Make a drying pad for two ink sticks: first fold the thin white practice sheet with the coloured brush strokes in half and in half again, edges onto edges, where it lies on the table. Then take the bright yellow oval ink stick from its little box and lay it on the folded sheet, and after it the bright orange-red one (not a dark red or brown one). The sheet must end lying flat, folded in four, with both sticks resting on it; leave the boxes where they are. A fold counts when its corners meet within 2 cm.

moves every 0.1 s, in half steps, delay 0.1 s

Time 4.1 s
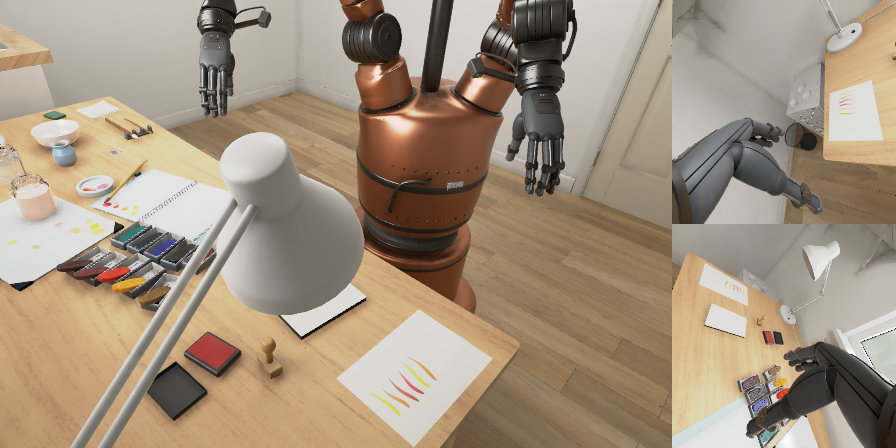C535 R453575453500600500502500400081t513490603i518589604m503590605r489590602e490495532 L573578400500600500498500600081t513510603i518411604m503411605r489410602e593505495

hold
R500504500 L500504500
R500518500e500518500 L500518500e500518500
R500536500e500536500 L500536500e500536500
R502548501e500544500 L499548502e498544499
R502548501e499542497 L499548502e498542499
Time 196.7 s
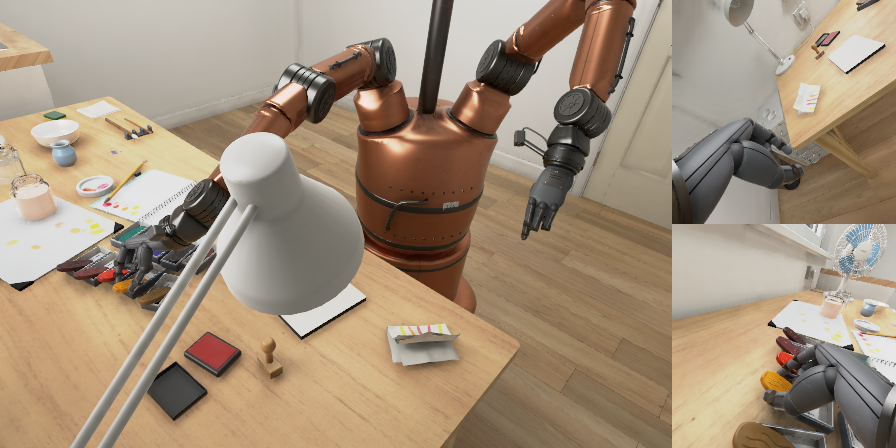C535 R413639398466578447415500553012t513522604i513557605m505537556r492534550e490575469 L589613411491600495548509587009t512476605i513445606m505464562r492466555e629523490

R507468505i501491498m500500498r500501498
R512458496
R521446489500498500500
R541440488500494500500
R565442486503490499500m500501499r500501500
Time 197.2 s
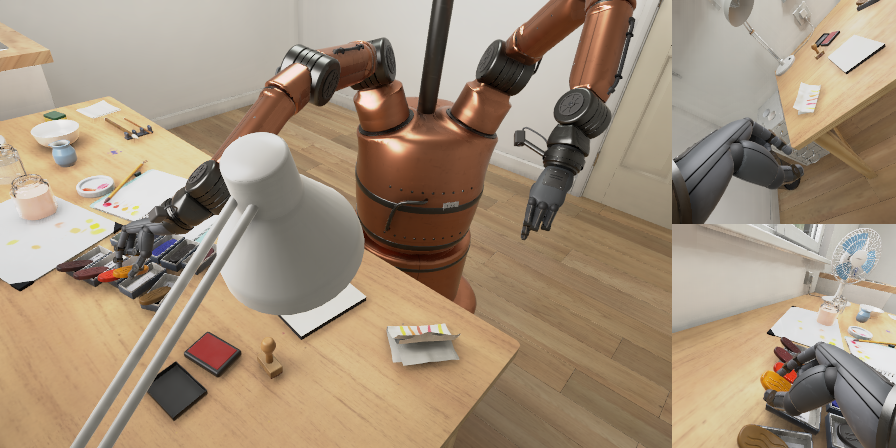C535 R416629397467577446415500553012t513522604i513556605m505537554r492535547e492566470 L589613411491600495548509587009t512476605i513445606m505464562r492466555e629523490

R584452482503486499500e553434501
R593466480503482499500t501510497i501490497
R598480479503478499500t501511497i501489497r500501499
R599492482504476500500
R601498481504476500500
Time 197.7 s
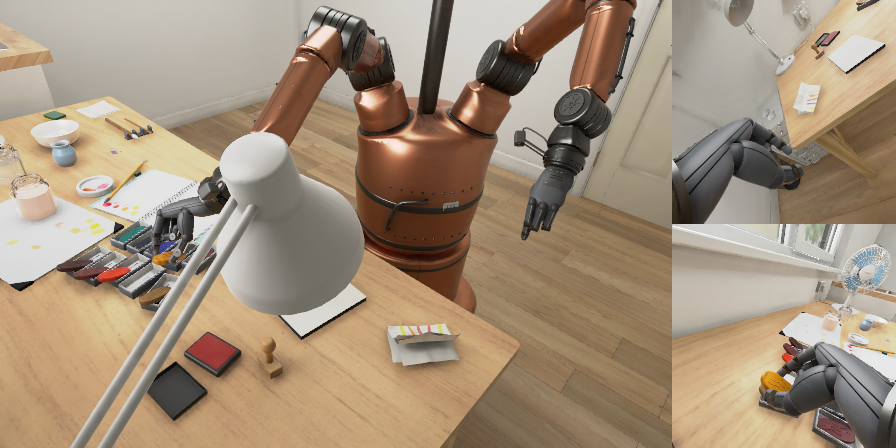C535 R441618391477579443407500537012t513523604i513556605m505538553r492536547e507547471 L589613411491600495548509587009t512476605i513445606m505464562r492466555e629524490

R602500479503476499500e555474502
R600500480503476499500
R600498480504476500500
R600498480504476500500
R601500481504476500500
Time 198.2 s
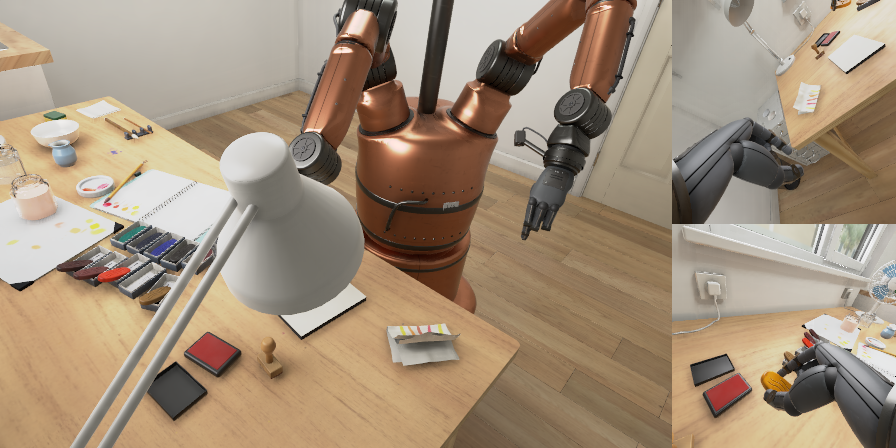C535 R469618386490581442401499515012t513523604i512556605m505538553r492536546e520541472 L589613411491599495548509587009t512476605i513445606m505464562r492466555e629523490

R601500481503476499500
R600498480503476499500e541492505
R600500478504476500500
R600500478504476500500
R600498478503476499500
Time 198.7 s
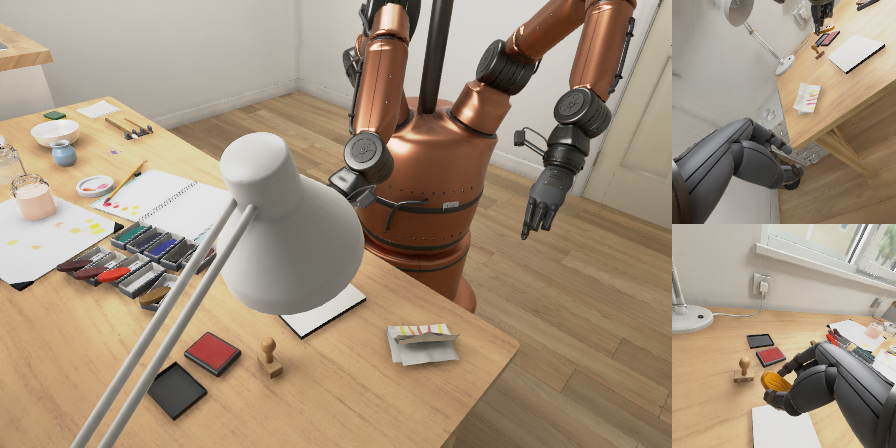C535 R498618380504583444400499492012t513523604i512556605m505538553r492536546e530540473 L589613411491599495548509587009t512476605i513445606m505464562r492466555e629523490

R602498479503474499500
R600504480503476499500
R598512479503480499500e534518494
R588522482502486501500
R574532485500490500500
